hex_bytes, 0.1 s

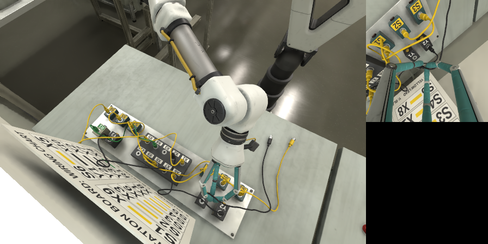R 76 554 40, -16 80 -58, -10 -59 -80, 6, tips 0 -18 200, 5 2 198, -5 2 199. Base. Camera 688, -2 89 46, 100 2 0

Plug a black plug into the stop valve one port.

88F854792800800800FA4800800800800800800800800800800800800
